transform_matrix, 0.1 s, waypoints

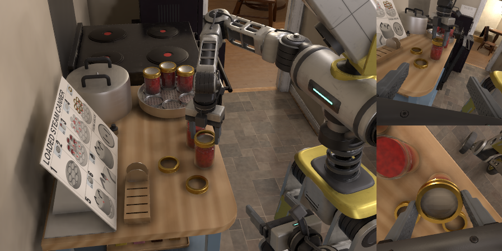R 292 -274 109, -6 -6 -100, -73 68 0, 69. L 292 104 178, 0 -99 -17, -100 0 0, 94. Base. Camera 721 654 891, -30 -75 -59, -93 37 1
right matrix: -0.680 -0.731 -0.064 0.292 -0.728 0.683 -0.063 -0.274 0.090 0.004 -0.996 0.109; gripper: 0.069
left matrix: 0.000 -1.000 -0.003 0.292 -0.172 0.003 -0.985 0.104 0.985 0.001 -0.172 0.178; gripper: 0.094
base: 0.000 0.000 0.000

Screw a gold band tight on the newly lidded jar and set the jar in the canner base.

right matrix: -0.682 -0.731 -0.011 0.291 -0.731 0.682 -0.008 -0.274 0.013 0.002 -1.000 0.106; gripper: 0.058
